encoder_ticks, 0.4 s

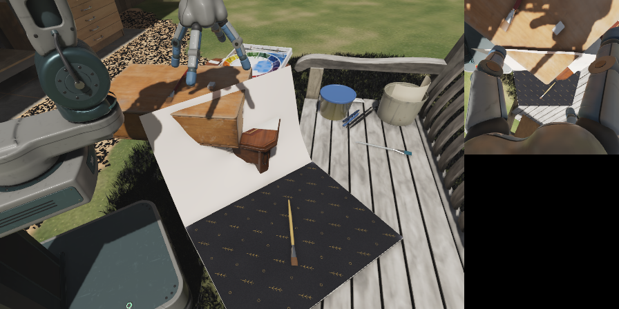R joints 1 -7 -6 117 2 68 47, 517 24 428, 1 -1 -100, 74 -67 2, 160, tips 0 -94 157, 124 0 138, 0 94 157, -124 0 138. Torso joints 405. Camera 290 -564 705, 30 66 -69, 88 -47 -6
2058,1965,1983,3382,2069,2819,2578,160,0,-94,157,124,0,138,0,94,157,-124,0,138,405

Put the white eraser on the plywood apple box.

2080,1974,1973,3388,2050,2831,2565,160,0,-94,157,124,0,138,0,93,158,-125,0,138,405
